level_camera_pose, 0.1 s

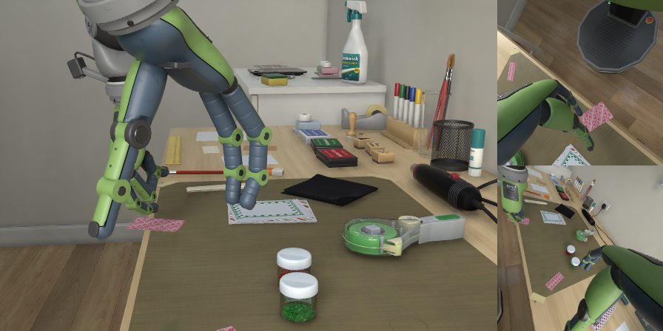R -55 137 403, -5 100 -5, 68 7 73, 118, tips 15 -28 141, 23 110 144, 6 111 144. L -138 234 776, 25 74 62, 15 -67 73, 28, tips 16 -10 146, 15 -73 144, 6 -33 80. Camera 303, 0 25 97, 100 0 0
R486534351495600495568507573118t500500500i500500500m500500500 L466558444525574562515433573028t500500500i500500500m500500500

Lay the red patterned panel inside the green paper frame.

L453562439541553574519415550029t499501499
